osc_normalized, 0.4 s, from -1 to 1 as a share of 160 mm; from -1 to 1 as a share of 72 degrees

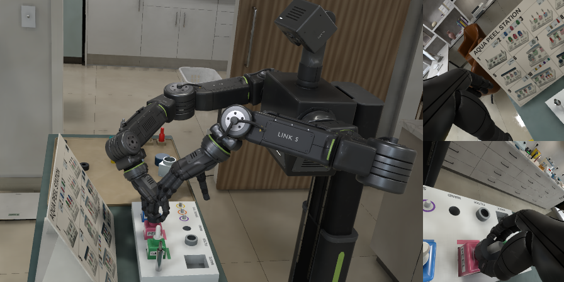R 475 114 101, 0 0 -100, -77 64 0, 27, tips 13 21 104, 20 60 105, 5 59 105, -9 34 54, -18 32 49. L 453 344 289, 0 0 -100, -100 0 0, 81, tips 13 10 103, 18 -89 104, 3 -90 105, -11 -90 102, -24 -88 86. Base. Camera 678 1288 836, -25 -88 -39, -97 23 11

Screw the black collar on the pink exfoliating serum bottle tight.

[0.004, 0.002, -0.004, 0.004, -0.005, -0.550, 0.74, 0.003, 0.024, -0.003, -0.001, -0.030, -0.004, 0.000, -0.030, -0.007, 0.000, 0.000, -0.014, 0.003, 0.006, -0.009, -0.001, -0.003, 0.001, 0.000, 0.000, 0.000, -1.00, 0.000, 0.000, 0.000, 0.000, 0.000, 0.000, 0.000, 0.000, 0.000, 0.000, 0.000, 0.000, 0.000, 0.000, 0.000, 0.000, 0.000, 0.000]
